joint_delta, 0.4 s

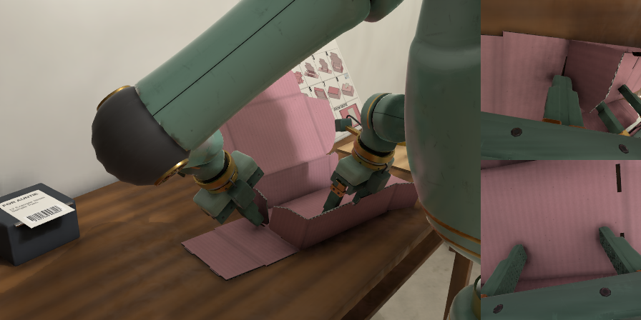R joints 8 -3 -52 98 20 -103 70, 331 44 17, 34 9 -93, 24 -97 0, 89. L joints 19 55 -48 101 97 -56 44, 361 219 28, 10 -59 -80, 13 -79 60, 0. Torso joints 390. Base. Camera -317 619 463, 81 -44 -38, -48 -88 0

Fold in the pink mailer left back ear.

R504502498476495521504500 L503500488525462492551501 B500500500
